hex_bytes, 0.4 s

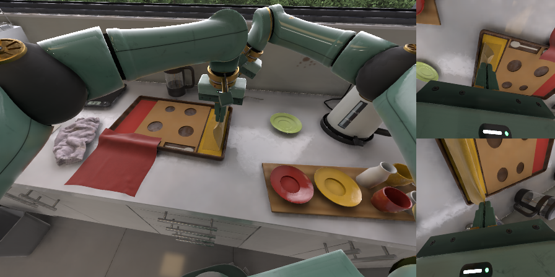R 76 287 533, -39 90 18, -89 -42 19, 2. L 36 296 353, 1 100 9, -98 0 21, 2. Base. Head -12 48. Camera 454, 0 74 67, 100 0 0

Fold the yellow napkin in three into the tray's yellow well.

80877F8E6800800800FC381E7F490F800800800FFF800800800800800
